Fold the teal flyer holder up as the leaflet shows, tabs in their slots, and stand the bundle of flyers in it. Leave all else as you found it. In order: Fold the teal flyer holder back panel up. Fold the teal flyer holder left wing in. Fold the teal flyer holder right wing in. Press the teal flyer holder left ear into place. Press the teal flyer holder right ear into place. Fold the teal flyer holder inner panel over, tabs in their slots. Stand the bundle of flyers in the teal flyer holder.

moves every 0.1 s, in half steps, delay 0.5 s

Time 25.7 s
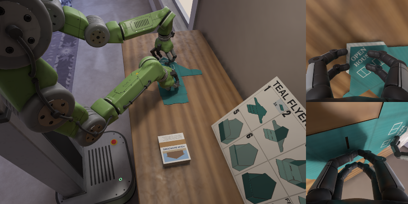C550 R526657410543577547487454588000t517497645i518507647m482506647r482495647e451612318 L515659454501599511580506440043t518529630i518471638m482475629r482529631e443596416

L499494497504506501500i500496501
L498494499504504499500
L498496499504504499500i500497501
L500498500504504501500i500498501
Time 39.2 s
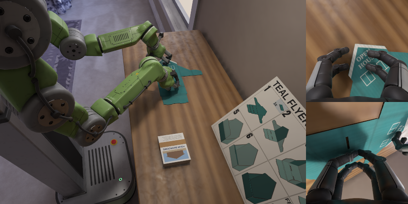C550 R526657410543577547487453588000t517497645i518507647m482506647r482495647e451612318 L512660456528588539586495450040t518529630i518473647m482474630r482529631e421604406

L504502495
L504502495r500502501
L504502495
hold
L503504497m500502500
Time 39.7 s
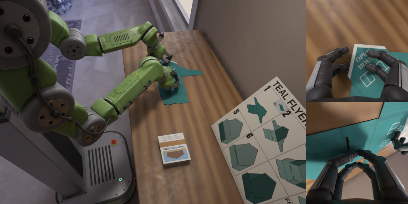C550 R526657410543577547487453588000t517497645i518507647m482506647r482495647e451612318 L512660456528588539586495450040t518529630i518473647m482474630r482528630e422604406

hold
L501502498
hold
L501502498m500503499r501500500
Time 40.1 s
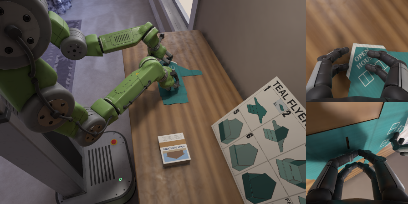C550 R526657410543577547487454588000t517497645i518507647m482506647r482495647e451612318 L513660455528588539586495450040t518529630i518473647m482472630r482528630e422604406

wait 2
L503502497
hold
L504502495m500502500
L504502495500500500500m500502500r500501500
L501500496
L501498496499500502500
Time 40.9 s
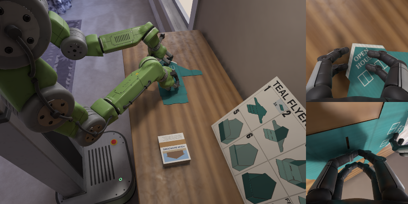C550 R526657410543577547487454588000t517497645i518507647m482506647r482495647e451612318 L513660455528588539586495450040t518529630i518473647m482471630r482528630e422604406

L500500500500500500500
hold
hold
hold
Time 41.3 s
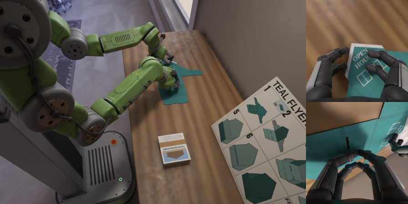C550 R526657410543577547487454588000t517497645i518507647m482506647r482495647e451612318 L513660454527588540586496449040t518529630i518473647m482469630r482529630e423604406

hold
L503500499500498500500
L503502499498496499500
L500502500499494497500
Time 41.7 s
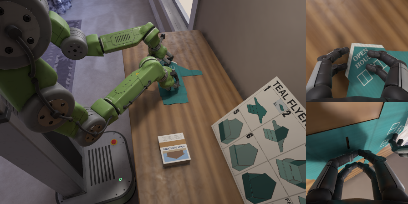C550 R526657410543577547487454588000t517497645i518507647m482506647r482495647e451612318 L513660454527588539586496449040t518529630i518473647m482470630r482529630e423604406

L500502500499494497500
L501500498500496500500
L501498498499496502500
L502496501497496503500
L502494501496498507500
L502494501493498508500m500503499
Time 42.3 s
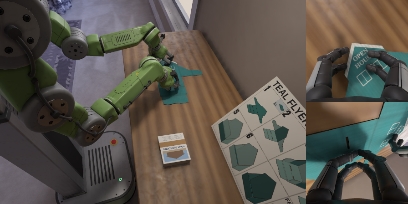C550 R526657410543577547487454588000t517497645i518507647m482506647r482495647e451612318 L513660455527588540587495452040t518529630i518473647m482469630r482529630e423604406

L502494501491498509500
L502494501489498509500
L502494501489500509500
L502494501488500511500
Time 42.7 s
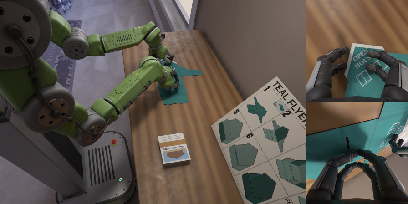C550 R526657410543577547487454588000t517497645i518507647m482506647r482495647e451612318 L513660455524589539589496454040t518529630i518473647m482469631r482529630e425604407

L502496501486498510500
L502496501486496510500m500502499
L502498501487498513500m500502500
L502498501487500513500
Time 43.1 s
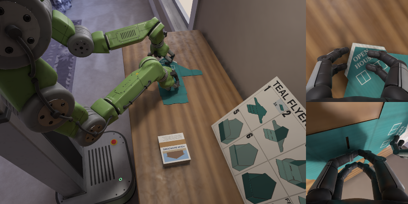C550 R526657410543577547487454588000t517497645i518507647m482506647r482495647e451612318 L514659455518593533589499455040t518529630i518473647m482469631r482529630e430602409

L502498501488502511500m500502500
L501498498489506509500
L501498496492510506500
Ri500480490 L501500496496514505500
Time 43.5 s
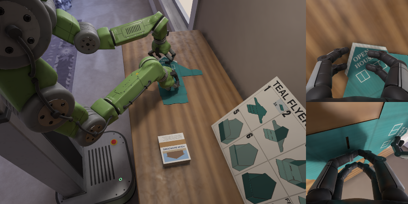C550 R526657410543577547487454588000t517497645i518507647m482506647r482495647e451612318 L514658455510597524590502455040t518529630i518473647m482468631r482529630e437599413

L499500496499516504500
L499500496499514504500
L499500496499512502500
L501498498500510500500
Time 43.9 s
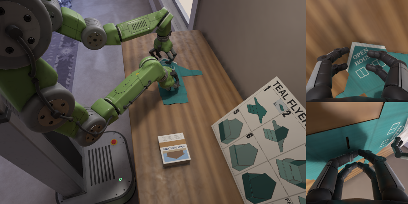C550 R526657410543577547487453588000t517498645i518507647m482506647r482495647e451612318 L514658455503599515588505452040t518529630i518473647m482470631r482529630e441597415

L499500497499508502500
hold
hold
hold
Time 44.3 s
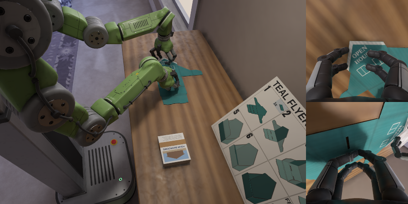C550 R526657410543577547487453588000t517498645i518507647m482506647r482495647e451612318 L515658454502599513582506443040t518529630i518473647m482470631r482529630e442597415

L497498503504498495500
L496498505506494489500
L494498506507490485500
L494498506508488484500
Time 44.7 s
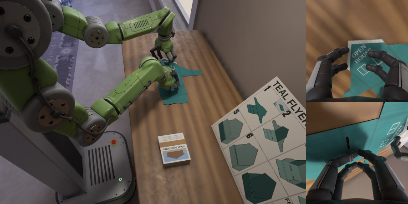C550 R526657410543577547487453588000t517498645i518507647m482506647r482495647e451612318 L515658454501599513579507439040t518529630i518473647m482470631r482529630e442596416

L492498506510486482500
L492498504510486482500
L493500502511486480500
L495502503513488481500
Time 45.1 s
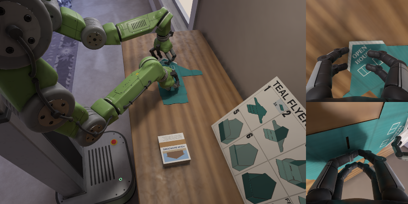C550 R526657410543577547487453588000t517498645i518507647m482506647r482495647e451612318 L514658455507598517582504443040t518529630i518473647m482470631r482529630e438598414

L496504501513490485500
L498506499516492489500
L497508497516494490500
L497508497513496492500
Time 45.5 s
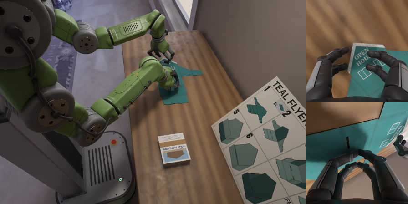C550 R526657410543577547487453588000t517498644i518507647m482506647r482495647e451612318 L513658456519595525587496452040t518529630i518473647m482470631r482529630e430601410

L498504499508498496500
L500502500
hold
hold
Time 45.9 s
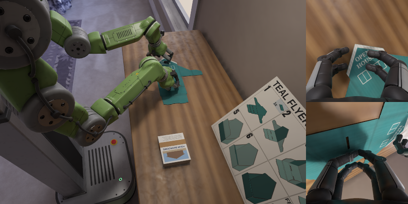C550 R526657410543577547487453588000t517498644i518507647m482506647r482495647e451612318 L512659456525589537590493457040t518529630i518473647m482470631r482529630e424604407

hold
L500502500
L500506500
hold
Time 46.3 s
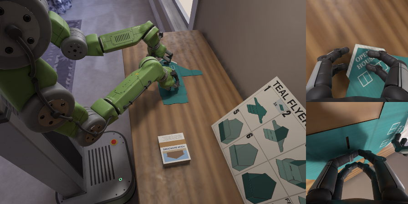C550 R526657410543577547487453588000t517498644i518507647m482506647r482495647e451612318 L512660456526588540590493457040t518529630i518473647m482470631r482529630e422604406

L501504498
L503504497
L504502495
L504502495
L504504495
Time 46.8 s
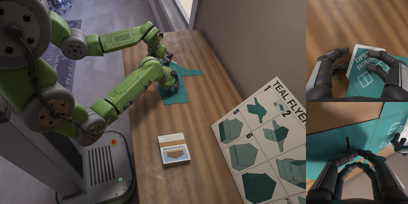C550 R526657410543577547487453588000t517498645i518507647m482506647r482495647e451612318 L512660456526588540590493457040t518529630i518473647m482471630r482529630e423604406

hold
L501504496500498500500
L501502496
hold
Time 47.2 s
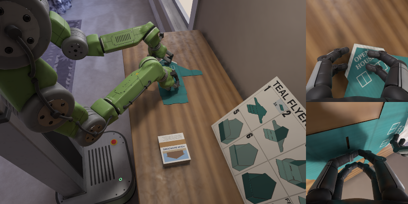C550 R526657410543577547487453588000t517498645i518507647m482506647r482495647e451612318 L513660455526588540590493457040t518529630i518473647m482470630r482529630e423604407

hold
hold
hold
L501504496
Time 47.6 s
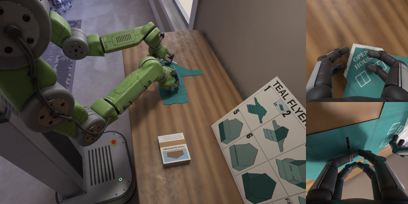C550 R526657410543577547487454588000t517498645i518507647m482506647r482495647e451612318 L514660455526588541590493457040t518529630i518473647m482468631r482529630e424604407

L502504494
L502504494
L502502494
L502502494503500499500
L501500496
L501496496502498501500
L501494496503498503500
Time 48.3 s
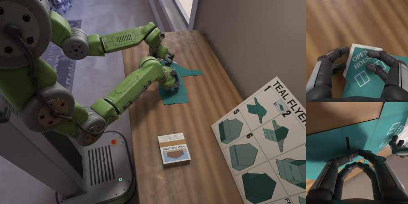C550 R526657410543577547487454588000t517497645i518507647m482506647r482495647e451612318 L514660455526588541590493457040t518529630i518473647m482466631r482529630e424604407

L501492498501498503500
L503492499499498504500
Lm500505499
Lm500504499
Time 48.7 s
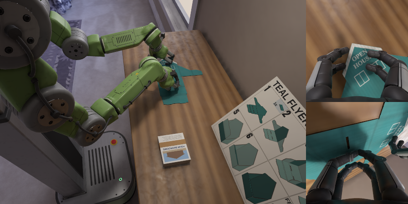C550 R526657410543577547487454588000t517498645i518507647m482506647r482495647e451612318 L514659454526587542590494457040t518529630i518473647m482465632r482529630e424604407

hold
hold
L501498498500494500500m500503499
L500498500499490502500
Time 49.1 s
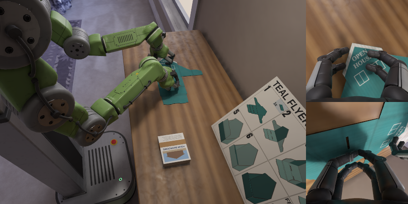C550 R526657410543577547487454588000t517498645i518507647m482506647r482495647e451612318 L514658454523587543590497457040t518529630i518473647m482465632r482529630e426604407

L502498501497488503500
L501496503494488504500m500502499
L501496503492488506500m500502500
L501498503489490507500
L501498503487494508500
